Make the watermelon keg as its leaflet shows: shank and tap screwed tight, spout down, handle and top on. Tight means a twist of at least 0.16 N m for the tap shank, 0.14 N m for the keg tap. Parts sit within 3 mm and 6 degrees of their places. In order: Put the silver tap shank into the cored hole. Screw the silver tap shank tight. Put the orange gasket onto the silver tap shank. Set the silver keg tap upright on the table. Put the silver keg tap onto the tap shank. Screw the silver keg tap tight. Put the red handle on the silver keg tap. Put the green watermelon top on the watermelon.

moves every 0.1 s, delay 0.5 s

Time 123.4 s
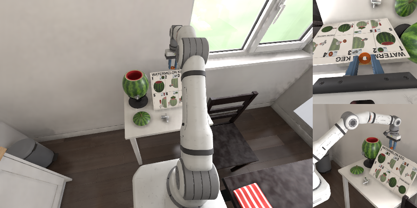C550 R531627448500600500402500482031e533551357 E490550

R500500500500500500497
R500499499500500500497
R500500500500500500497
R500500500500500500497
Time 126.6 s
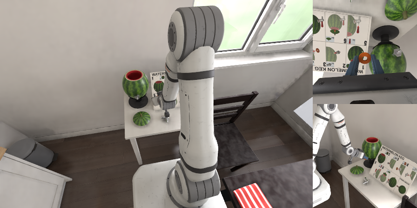C550 R504650400482561577407514467031e521526328 E490550

R468518499518504504500
R470527495517506502497
R473532491516507500500
R477532489515506498497
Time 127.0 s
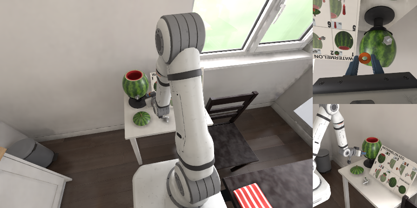C550 R491645402472540587408515464031e512532334 E490550

R483526488512505497497
R489520490509504498500
R493512493506502499497
R497505497503501499497
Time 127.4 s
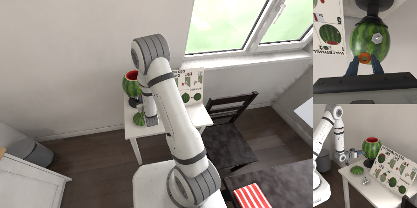C550 R480651401475519595406518471031e496547343 E490550

hold
hold
R500500500500500500497
R500500500500500500497
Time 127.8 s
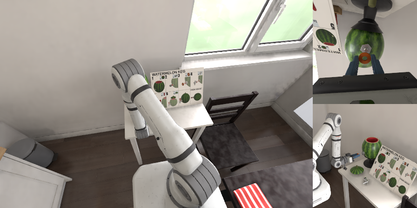C550 R472662397483502598405525483031e476570346 E490550

R500500503500500500497
R500500506499500501497
R499500511
R498499514500500500497
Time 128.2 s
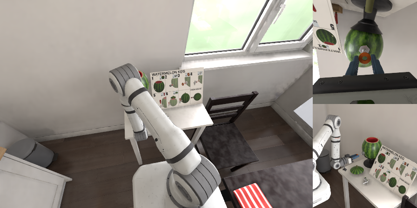C550 R471663397483500599405526484031e475571346 E490550

R498499516
R498499515500500500500
R499499511
R499499507
hold
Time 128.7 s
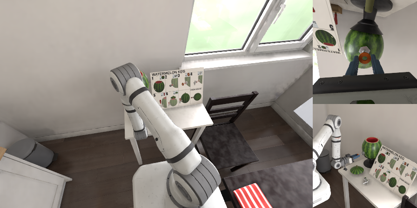C550 R471663400483501599405525483031e477570347 E490550

hold
R500500500500500500497
R500500500500500500497
R500500500500500500497
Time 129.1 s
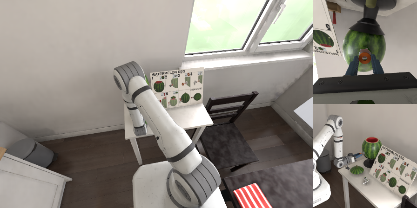C550 R470663405483501599405525484031e479570348 E490550

R500500500500500500497
R500500499500500500497
R500500499500500500497
R500500500500500500497
R500499500500500500497
hold
R500499501
R500500502
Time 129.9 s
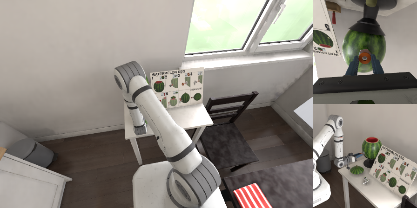C550 R470663405483501599405525484031e479570348 E490550

R500500503
R500500502
R500500502
R500500502500500500497
R500500502500500500497
